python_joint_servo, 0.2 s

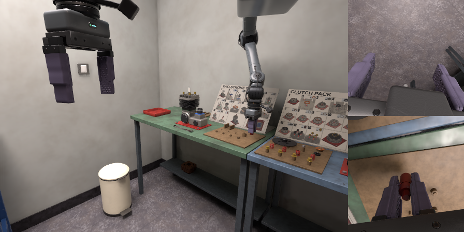R joints -4 63 -98 103 14 -39 113, -28 -333 58, 0 0 -100, 47 88 0, 19. L joints 8 84 -22 117 -80 -11 118, 324 458 361, 0 0 -100, 0 -100 0, 94. Torso joints 698. Base. Camera 69 732 403, 31 -92 -25, -95 -32 -1
right.servo_j([-0.069, 1.108, -1.708, 1.790, 0.243, -0.674, 1.969])
right.gripper.move(0.019)
left.servo_j([0.143, 1.472, -0.384, 2.045, -1.400, -0.196, 2.054])
left.gripper.move(0.094)
torso.move(0.698)
base.move(0.000, 0.000, 0.000)

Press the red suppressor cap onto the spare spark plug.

right.servo_j([-0.010, 1.239, -1.649, 1.914, 0.107, -0.671, 2.021])
right.gripper.move(0.000)
